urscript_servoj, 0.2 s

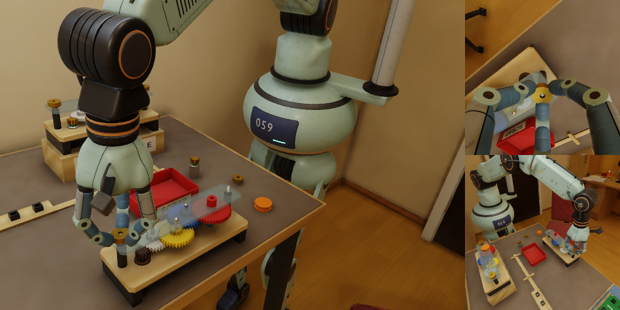R joints -9 60 50 -1 65 84, 662 100 105, 0 -1 -100, 25 -97 1, 19, tips 0 -17 147, 15 8 146, -16 9 146. Torso joints 305. Base. Camera 902 433 452, -73 -49 -48, -60 80 10
servoj([-0.1488, 1.0497, 0.8710, -0.0231, 1.1277, 1.4746])
rq_move(221)
set_thumb([0.000, -0.017, 0.147])
set_index([0.015, 0.008, 0.146])
set_middle([-0.016, 0.009, 0.146])
set_torso([0.305])
set_base([0.000, 0.000, 0.0000])

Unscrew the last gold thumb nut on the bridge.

servoj([-0.1480, 1.0448, 0.8809, -0.0252, 1.1189, 0.9776])
rq_move(247)
set_thumb([0.000, -0.003, 0.140])
set_index([0.000, -0.001, 0.138])
set_middle([0.001, 0.000, 0.137])
set_base([0.000, 0.000, -0.0002])
